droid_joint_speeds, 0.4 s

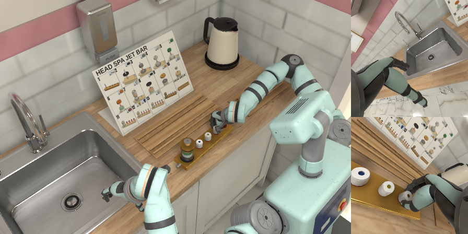R joints 115 49 -88 119 104 -107 148, 483 -56 52, -1 2 -100, 96 -29 -2, 19, tips 12 23 104, 20 55 105, 6 55 105. L joints 133 125 -77 115 136 -125 83, 356 479 272, 0 1 -100, -91 -42 -1, 81, tips 13 10 103, 18 -89 104, 3 -90 105. Torso joints 179. Base. Camera -89 690 1118, 50 -46 -73, -68 -73 -1

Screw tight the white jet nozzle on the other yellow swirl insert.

[0.00, 0.00, -0.01, 0.01, 0.00, -0.01, 0.04, 0.73, -0.005, -0.032, 0.008, 0.003, 0.019, 0.005, 0.000, 0.018, 0.005, 0.00, -0.01, 0.01, 0.01, 0.01, -0.01, 0.02, 0.00, 0.000, 0.000, 0.000, 0.000, 0.000, 0.000, 0.000, 0.000, 0.000, 0.000, 0.000, 0.000, 0.000]
